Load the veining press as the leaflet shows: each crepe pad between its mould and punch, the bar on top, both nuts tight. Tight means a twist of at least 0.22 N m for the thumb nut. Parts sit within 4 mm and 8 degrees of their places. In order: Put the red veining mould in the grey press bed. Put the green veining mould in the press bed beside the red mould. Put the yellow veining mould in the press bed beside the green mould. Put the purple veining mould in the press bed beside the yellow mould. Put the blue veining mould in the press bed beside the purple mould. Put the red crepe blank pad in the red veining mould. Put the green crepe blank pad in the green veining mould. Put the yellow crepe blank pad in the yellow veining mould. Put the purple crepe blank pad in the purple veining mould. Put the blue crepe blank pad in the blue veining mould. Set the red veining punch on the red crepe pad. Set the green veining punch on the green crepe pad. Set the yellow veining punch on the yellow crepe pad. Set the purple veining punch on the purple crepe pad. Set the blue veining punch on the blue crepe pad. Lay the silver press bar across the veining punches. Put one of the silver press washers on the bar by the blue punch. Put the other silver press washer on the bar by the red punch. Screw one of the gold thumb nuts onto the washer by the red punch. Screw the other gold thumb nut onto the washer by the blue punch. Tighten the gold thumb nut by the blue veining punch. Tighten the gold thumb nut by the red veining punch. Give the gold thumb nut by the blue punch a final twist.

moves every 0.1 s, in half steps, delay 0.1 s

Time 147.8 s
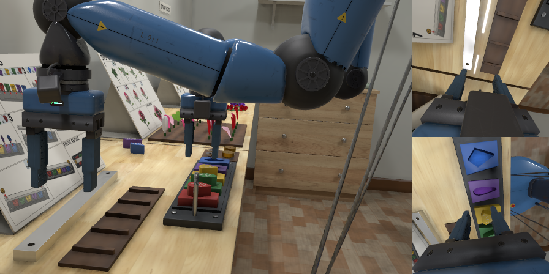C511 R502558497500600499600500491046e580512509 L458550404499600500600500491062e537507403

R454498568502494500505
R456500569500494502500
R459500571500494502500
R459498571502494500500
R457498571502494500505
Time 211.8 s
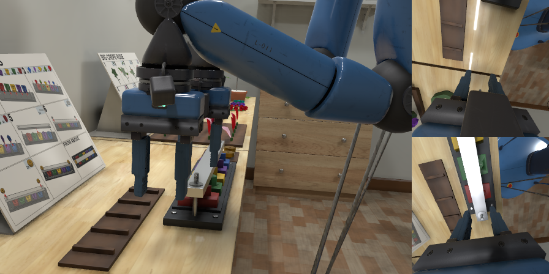C511 R504550449500600499599500488042e566510498 L492548393500600500599500488042e568512403

R512500588502496500500
R512500588500494500500
R512500590500492500500
R513500591502490502500
R512500596502488502500
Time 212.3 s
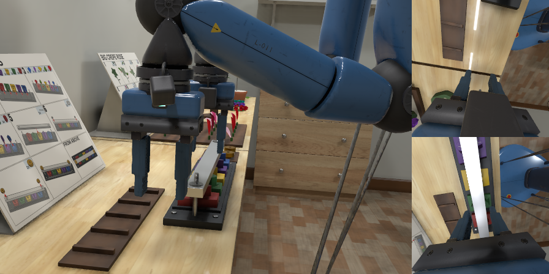C511 R507549474500600499600500494042e578512508 L492548393500600500599500488042e568512403

R512502596502488500500
R513504593502488500500
R513502593502490500500
R511498594502490500500
R511498592502488500500
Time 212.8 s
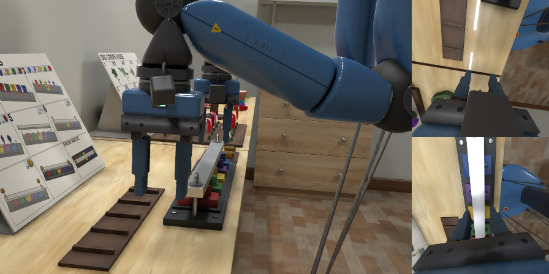C511 R511550501500600499600500504042e588512510 L492548393500600500599500488042e568512403

R513500591502488502500
R513500591502490502500
R511500594502490500500
R510502596502488500500
R510502596502488500500
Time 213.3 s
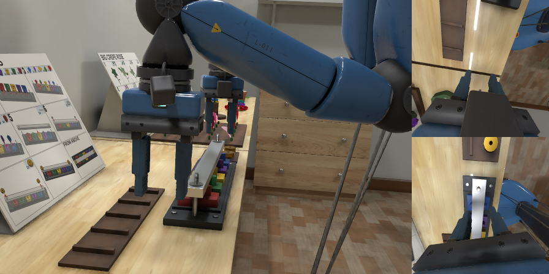C511 R515550526500600499599500515042e589512507 L492548393500600500599500488042e568512403

R512504596502490500500
R513512593502492500500
R518528588
R524542579
R520552559
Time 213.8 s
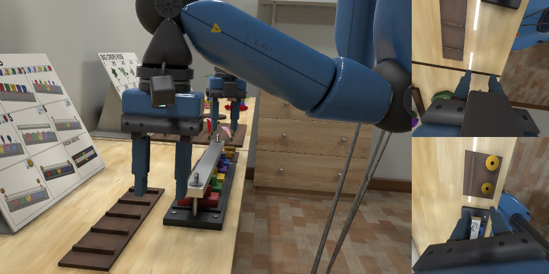C511 R520556553500600499598500522042e584512508 L492548393500600500599500488042e568512403

R513556538
R506550519
R501538506
R502524500
R502514500
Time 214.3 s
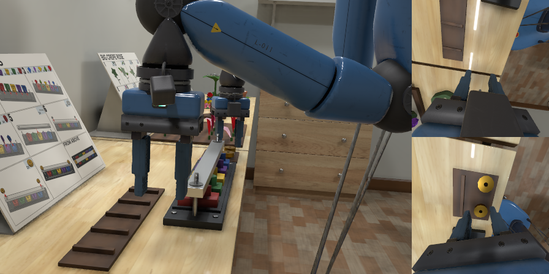C511 R522567558500600500598500522042e584512508 L492548393500600500599500488042e568512403

hold
hold
R500500500
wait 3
R500502500
R500504500
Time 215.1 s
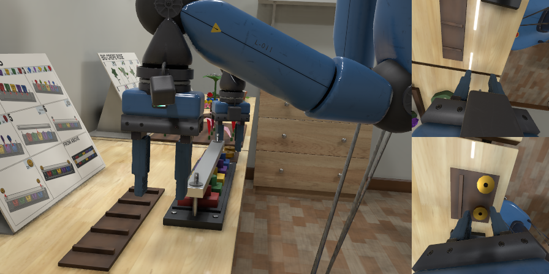C511 R522568558500600500598500522042e584512508 L492548393500600500599500488042e568512403

R500508498
R502510498
R502510498
R500510498
R500508498
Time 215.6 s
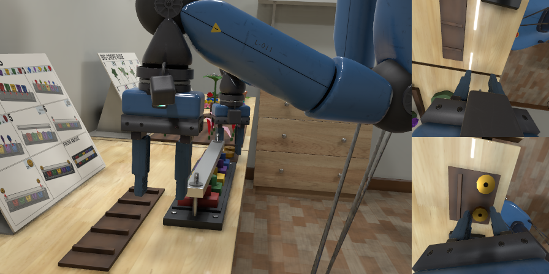C511 R522571558500600500598500522042e584512507 L492548393500600500599500488042e568512403

R500506498
hold
hold
R500500502500500500497
hold
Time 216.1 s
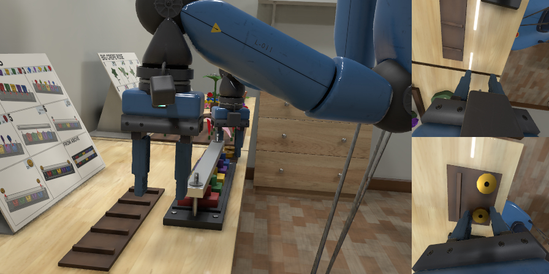C511 R522572558500600500598500522042e584512507 L492548393500600500599500488042e568512403

hold
hold
hold
hold
R500498500500500500497
hold
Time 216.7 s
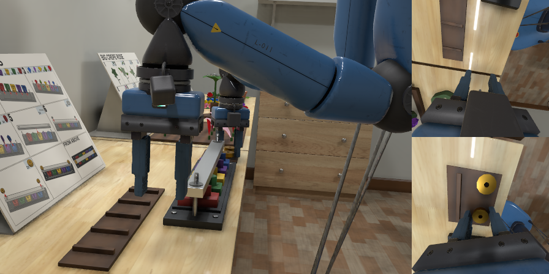C511 R522572558500600500598500522036e584512507 L492548393500600500599500488042e568512403

R500500500500500500497
hold
R500500500500500500497
hold
R500498500500500500497
hold
hold
R500500500
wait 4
R500492500
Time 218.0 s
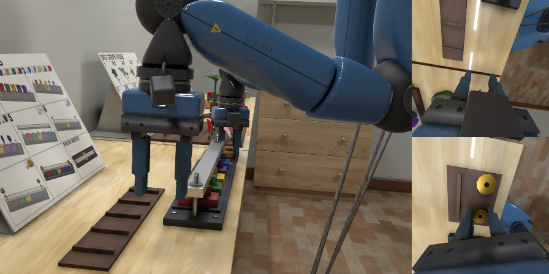C511 R522572558500600500598500522033e584512507 L492548393500600500599500488042e568512403

R500482500
R500468502
R498456502
R493442495
R486434485
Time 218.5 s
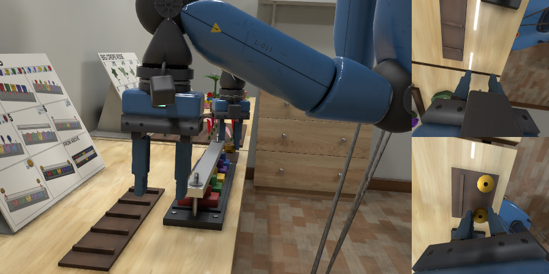C511 R522564558500600500598500522033e584512508 L492548393500600500599500488042e568512403

R475442473
R467452462
R465458455
R468464448498494500500
R477476437498482500500
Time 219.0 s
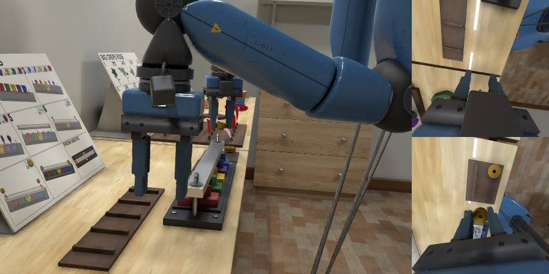C511 R514550548500600500597500523033e581512510 L492548393500600500599500488042e568512403

R486486429500470500500
R489496427500466500500
R491502426498464500500
R492504428498464500500
R490502430498464500500
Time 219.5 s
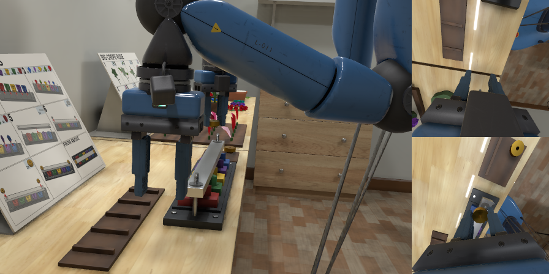C511 R510547529500600501587499550033e584512509 L492548393500600500599500488042e568512403

R488502429498464500500
R487502425498464500500
R487500427498464500500
R488500429500466500500
R489500427500466500500
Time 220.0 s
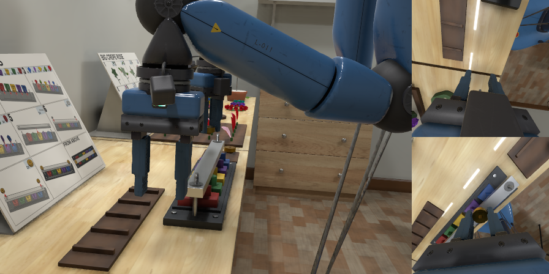C511 R507548509500600500565499576033e582512510 L492548393500600500599500488042e568512403

R489500425498464500500
R489500427498464500500
R492500428498464500500
R493500426498464500500
R495500425498466500500
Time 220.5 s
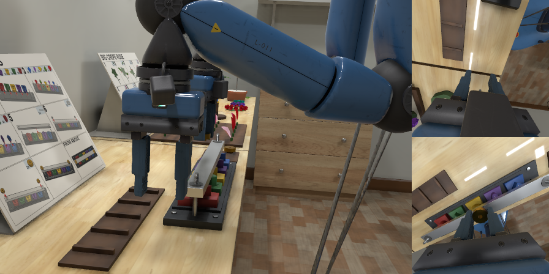C511 R504548488500600501535499594033e577512508 L492548393500600500599500488042e568512403

R496500429498466500500
R496500429500464500500
R498500429500464500500
R498498429498466500500
R500496426498466500500
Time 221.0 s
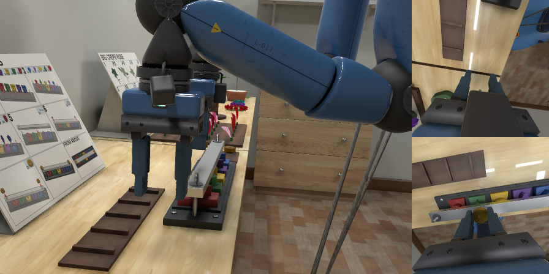C511 R503548466500600501499499600033e570511503 L492548393500600500599500488042e568512403

R501496426500464498500
R501498426500464498500
R501498426498468500500
R499498433498480500500
R499500443498492500500
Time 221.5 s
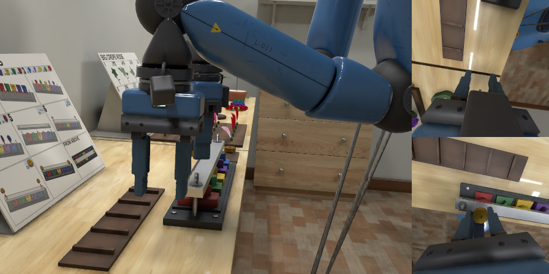C511 R503548445500600500469500595033e563509494 L492548393500600500599500488042e568512403

R499506459
R499512476
R500510490
R500506498
hold
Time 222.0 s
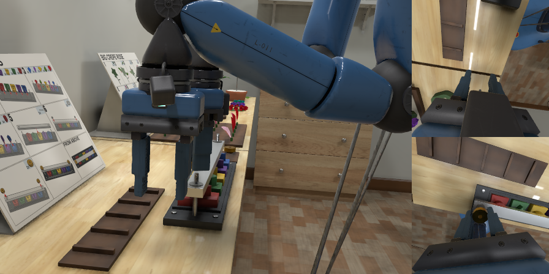C511 R503550439500600500469500595033e561508491 L492548393500600500599500488042e568512403

R500502500
hold
hold
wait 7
R502500502
hold
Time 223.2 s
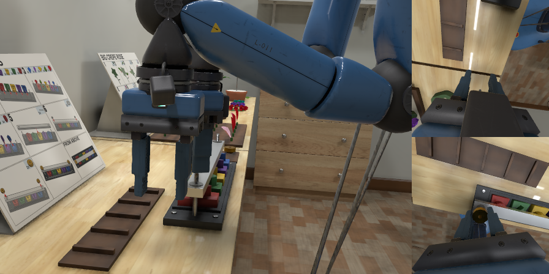C511 R503551439500600500469500595033e561508492 L492548393500600500599500488042e568512403

hold
R500500500
R500502500
R500504500
hold
R500502500
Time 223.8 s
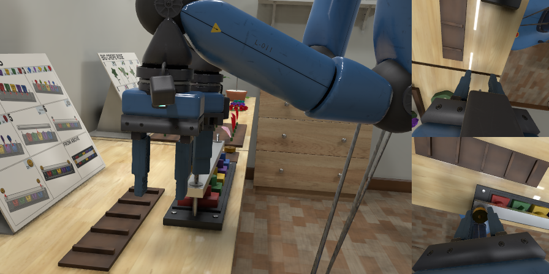C511 R503551439500600500469500595033e561508492 L492548393500600500599500488042e568512403

R500502500
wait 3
R500502500
hold
R500502500
hold
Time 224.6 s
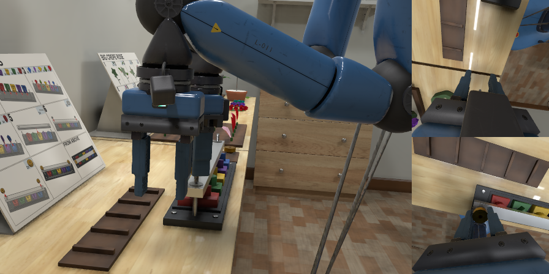C511 R503552439500600500469500595033e561508492 L492548393500600500599500488042e568512403

hold
hold
R500500500
R500502500
R502502500
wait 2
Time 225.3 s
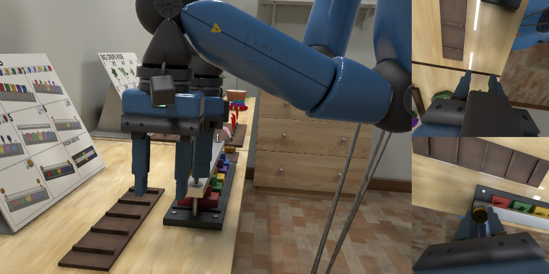C511 R503553439500600500469500595033e561508492 L492548393500600500599500488042e568512403

R500500500
R500502500
R500502502
hold
hold
R502500500
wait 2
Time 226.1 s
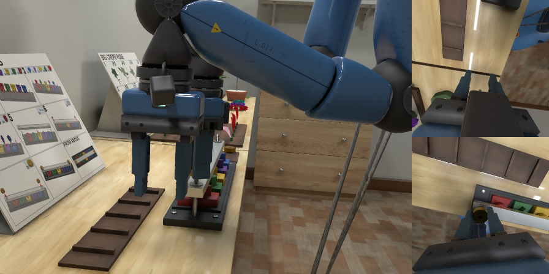C511 R503553439500600500469500595033e562509492 L492548393500600500599500488042e568512403

R500500500
R500502500
R498502500
R498502500
hold
hold
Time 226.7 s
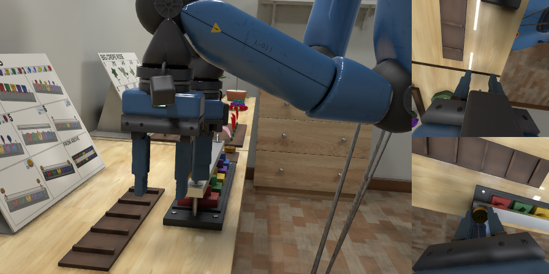C511 R503554439500600500469500595033e562508492 L492548393500600500599500488042e568512403

hold
hold
R500500500
R500502500
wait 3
R500500498
hold
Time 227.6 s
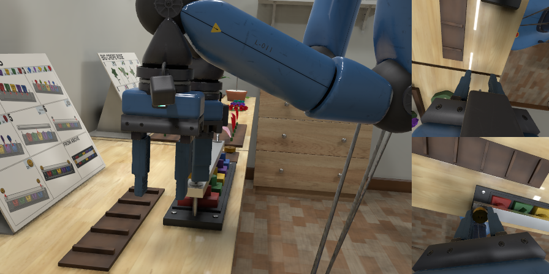C511 R503554439500600500469500595033e562508492 L492548393500600500599500488042e568512403

R500502498
hold
R500502498
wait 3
R500502498500502500500
R500502498500522500500
R498502498500546500500
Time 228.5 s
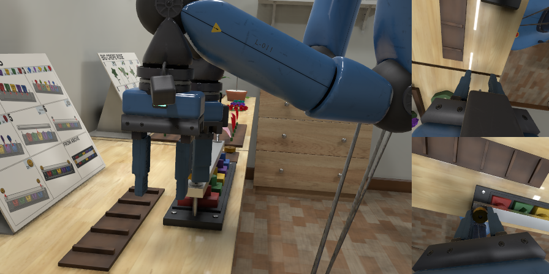C511 R503555439500600500472500596033e561508492 L492548394500600500599500488042e568512403

R498502498500572500500
R498502498500592500500
R498502498500600500500
R498502498500604500500
R498502498500604502500
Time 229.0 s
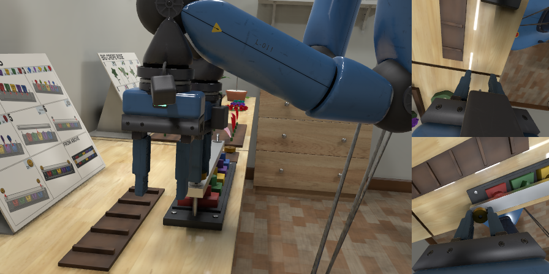C511 R503555439500600500547500588033e561508492 L492548393500600500599500488042e568512403

R498502498500604502500
R500502498500602500500
R500502498500602500500
R500502498500604500500
R500502498498604500500
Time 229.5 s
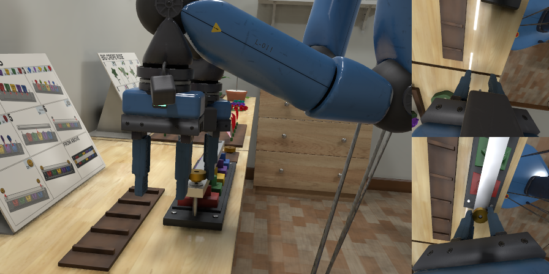C511 R503555439500600501600500510033e561508492 L492548394500600500599500488042e568512403

R500502498498602500500
R500504498500602500500
R500504498500604500500
R500502500500604500500
R500502500500604500500
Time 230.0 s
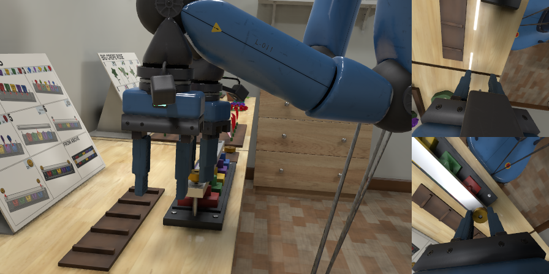C511 R503555439500600500563500422032e561508492 L492548394500600500599500488042e568512403

R500502500500602500500
R500502500500602500500
R500502498500604500500
R500502498500602500500
R500502498500602500500
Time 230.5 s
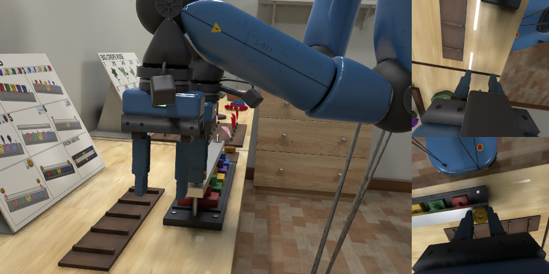C511 R503555439500600500470500405032e561508492 L492548393500600500599500488042e568512403

R500502498500602500500
R500502498500602500500
R500502498500602500500
R500502498500602500500
R500502498500602500500
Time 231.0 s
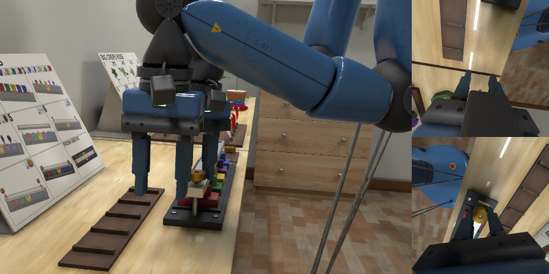C511 R503555439500600500404500471032e561508492 L492548394500600500599500488042e568512403

R500502498500600500500
R500502498500580500500
R500502498500556502500
R500502498500532502500
hold
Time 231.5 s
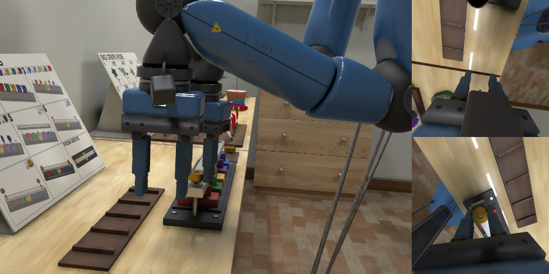C511 R503555439500600500410500543033e561508492 L492548394500600500599500488042e568512403

hold
R500502498498500500510
hold
R500500498
R500500498500498500500
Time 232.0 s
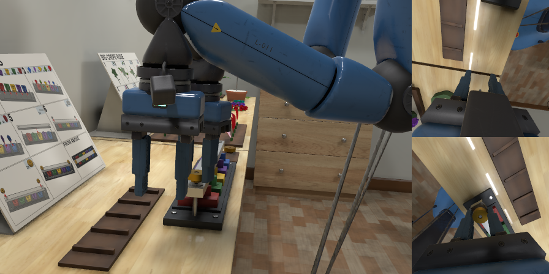C511 R503555439500600500411500546032e562508492 L492548393500600500599500488042e568512403

hold
hold
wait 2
R500498500
hold
hold
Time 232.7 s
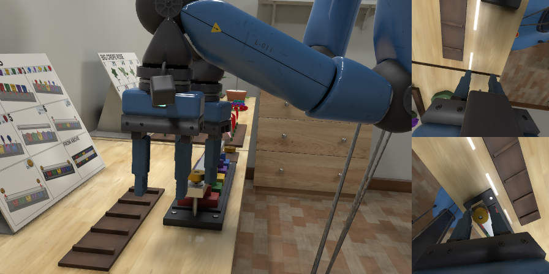C511 R503555439500600500411500545042e561508492 L492548393500600500599500488042e568512403

hold
R500494502
R500486502500498500500
R501474504500484500500
R502468508500470500500
R503474532500464500500
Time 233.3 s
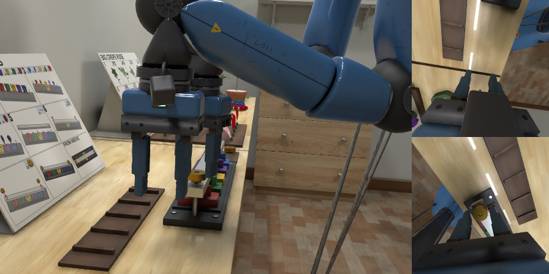C511 R503551440500600500407500537042e561508492 L492548393500600500599500488042e568512403

R507484556500464500500
R508494564500464500500
R508498564502464500500
R506502564502464500500
R506504564500464500500
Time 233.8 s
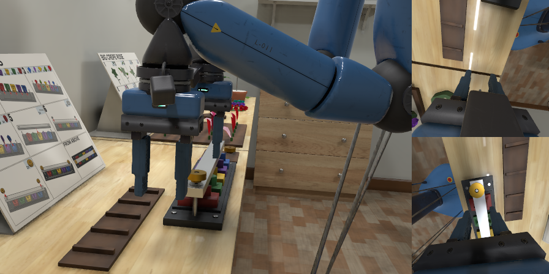C511 R505548457500600500400500499042e568511501 L492548394500600500599500488042e568512403

R510506563500464500500
R510504563502462500500
R510502563502462500500
R510498563500464500500
R508498564500464500500
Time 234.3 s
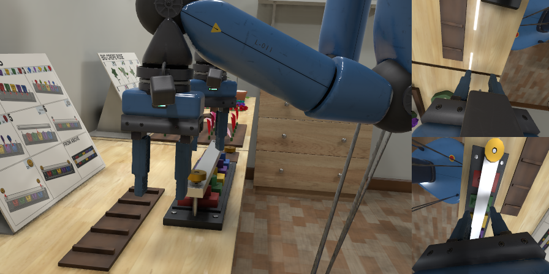C511 R507549473500600499406500467042e577512508 L492548393500600500599500488042e568512403

R506498564502464500500
R506500564502464500500
R506502564502464500500
R509504566502462500500
R508502564500462502500
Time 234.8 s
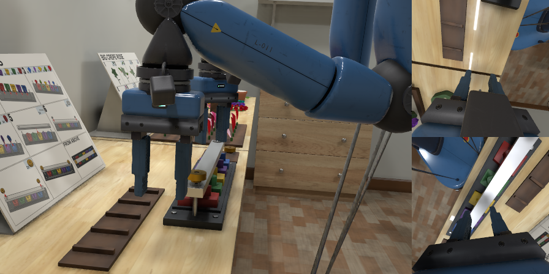C511 R509549491500600500423500436042e584512510 L492548393500600500599500488042e568512403

R510500563500464502500
R510500563502464500500
R508502564502464500500
R506500564502462500500
R507500566502462500500
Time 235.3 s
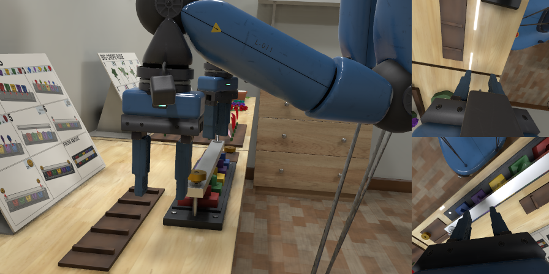C511 R512549509500600499450499413042e589512510 L492548393500600500599500488042e568512403

R507500566500464500500
R505498567500464500500
R505496567502464500500
R506498564502462500500
R506500562502462500500
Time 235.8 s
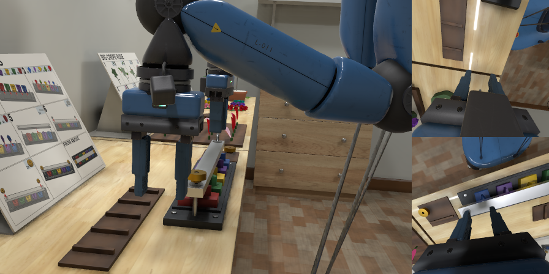C511 R514549527500600499483499401042e588512508 L492548393500600500599500488042e568512403

R508500562502464500500
R510500561502464500500
R512504563502464500500
R515506564502462500500
R514510560500462500500
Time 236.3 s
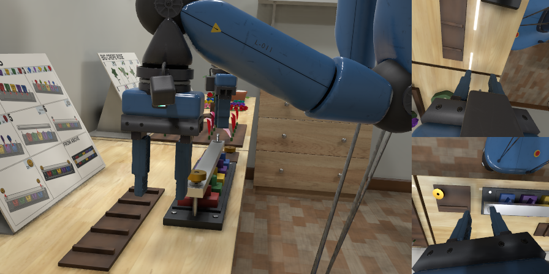C511 R517549545500600500519500402042e584512508 L492548393500600500599500488042e568512403

R513516558500464500500
R515518556502464502500
R517520556502464502500
R517522558502462500500
R515524558502462500500
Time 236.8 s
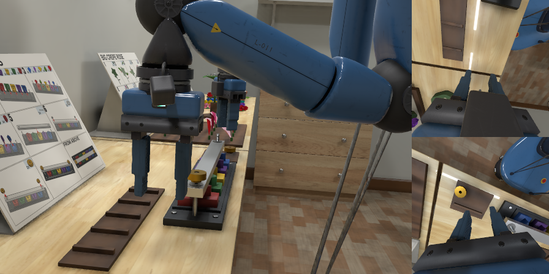C511 R521554561500600499552500415042e580512511 L492548393500600500599500488042e568512403

R513526557502464500500
R512528553500464500500
R510536533500464500500
R505542511502464500500
R502536502502462500500
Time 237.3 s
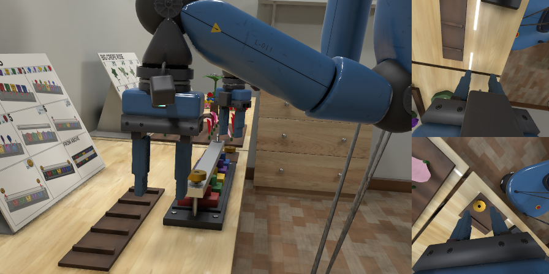C511 R524563573500600499579499438042e577512514 L492548394500600500599500488042e568512403

R500526500502466500500
R500516500500480500500
R500510500
hold
hold
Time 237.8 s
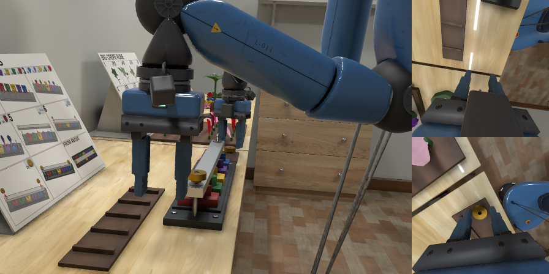C511 R525569574500600500589500455042e577512514 L492548393500600500599500488042e568512403

hold
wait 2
R500502500
R500504500
R500506500
R500508500
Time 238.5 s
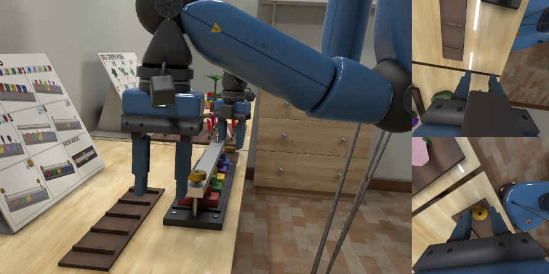C511 R525570574500600500589500455042e578512514 L492548393500600500599500488042e568512403

R500508500
R500508502
R500506502
R500504500
hold
